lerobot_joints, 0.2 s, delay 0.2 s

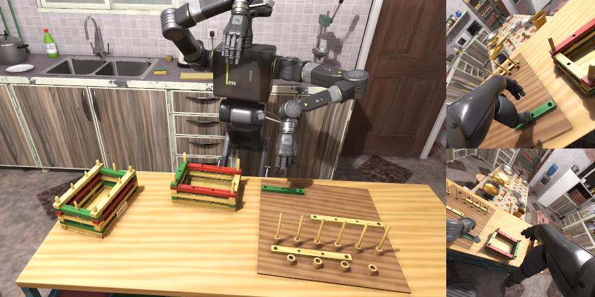R joints 129 7 -71 87 -90 109 -100, 367 49 503, 0 0 -100, 100 0 0, 96, tips 15 -12 123, 21 106 124, 4 106 125, -13 107 122, -28 104 102. L joints 99 58 -109 115 52 -63 76, 488 252 128, 0 -1 -100, -99 -11 0, 34, tips 15 -22 124, 24 -71 125, 6 -71 125, -10 -40 66, -21 -39 59. Torso joints 348. Base. Camera 1446 273 806, -82 -21 -54, -26 97 2
{"right_j1.pos": 128.8, "right_j2.pos": 7.4, "right_j3.pos": -70.9, "right_j4.pos": 86.9, "right_j5.pos": -89.6, "right_j6.pos": 109.1, "right_j7.pos": -100.1, "right_grip.pos": 100, "right_thumb_x.pos": 15.0, "right_thumb_y.pos": -12.0, "right_thumb_z.pos": 123.1, "right_index_x.pos": 21.1, "right_index_y.pos": 105.7, "right_index_z.pos": 124.2, "right_middle_x.pos": 4.0, "right_middle_y.pos": 106.2, "right_middle_z.pos": 125.3, "right_ring_x.pos": -12.5, "right_ring_y.pos": 106.7, "right_ring_z.pos": 121.6, "right_little_x.pos": -28.1, "right_little_y.pos": 104.4, "right_little_z.pos": 102.2, "left_j1.pos": 98.7, "left_j2.pos": 58.0, "left_j3.pos": -108.9, "left_j4.pos": 115.0, "left_j5.pos": 52.2, "left_j6.pos": -63.3, "left_j7.pos": 75.6, "left_grip.pos": 35, "left_thumb_x.pos": 14.9, "left_thumb_y.pos": -22.3, "left_thumb_z.pos": 124.2, "left_index_x.pos": 23.9, "left_index_y.pos": -71.4, "left_index_z.pos": 125.1, "left_middle_x.pos": 6.1, "left_middle_y.pos": -71.2, "left_middle_z.pos": 125.1, "left_ring_x.pos": -9.9, "left_ring_y.pos": -40.0, "left_ring_z.pos": 65.5, "left_little_x.pos": -21.0, "left_little_y.pos": -39.2, "left_little_z.pos": 59.4, "t1.pos": 348.3, "forward.pos": 0.0, "left.pos": 0.0, "turn_left.pos": 0.0}

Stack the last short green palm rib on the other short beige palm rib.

{"right_j1.pos": 128.4, "right_j2.pos": 7.6, "right_j3.pos": -71.0, "right_j4.pos": 87.6, "right_j5.pos": -89.7, "right_j6.pos": 108.9, "right_j7.pos": -99.7, "right_grip.pos": 100, "right_thumb_x.pos": 14.9, "right_thumb_y.pos": -11.9, "right_thumb_z.pos": 123.1, "right_index_x.pos": 21.1, "right_index_y.pos": 105.6, "right_index_z.pos": 124.3, "right_middle_x.pos": 3.9, "right_middle_y.pos": 106.2, "right_middle_z.pos": 125.3, "right_ring_x.pos": -12.6, "right_ring_y.pos": 106.7, "right_ring_z.pos": 121.6, "right_little_x.pos": -28.2, "right_little_y.pos": 104.3, "right_little_z.pos": 102.2, "left_j1.pos": 89.1, "left_j2.pos": 58.1, "left_j3.pos": -110.8, "left_j4.pos": 111.9, "left_j5.pos": 41.6, "left_j6.pos": -57.8, "left_j7.pos": 80.6, "left_grip.pos": 35, "left_thumb_x.pos": 15.0, "left_thumb_y.pos": -22.0, "left_thumb_z.pos": 124.2, "left_index_x.pos": 23.9, "left_index_y.pos": -71.4, "left_index_z.pos": 125.1, "left_middle_x.pos": 6.0, "left_middle_y.pos": -71.2, "left_middle_z.pos": 125.0, "left_ring_x.pos": -10.0, "left_ring_y.pos": -39.8, "left_ring_z.pos": 65.1, "left_little_x.pos": -20.6, "left_little_y.pos": -38.9, "left_little_z.pos": 59.2, "t1.pos": 350.9, "forward.pos": 0.0, "left.pos": 0.1, "turn_left.pos": 0.0}
